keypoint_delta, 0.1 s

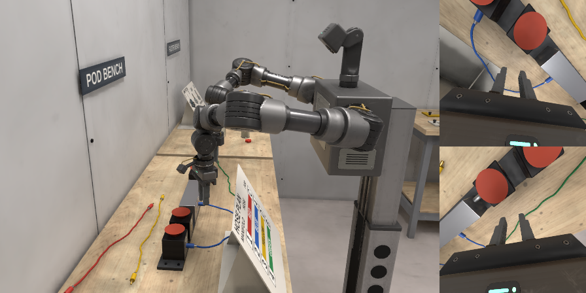R -26 592 1523, -1 100 0, 47 0 88, 26. L -52 589 1147, 0 100 0, -39 0 92, 26. Base. Camera 733, 0 33 94, 100 0 0

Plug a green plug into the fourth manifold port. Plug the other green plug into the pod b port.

R503499541498500502504500498 L509499536494500496506500502 B500500500
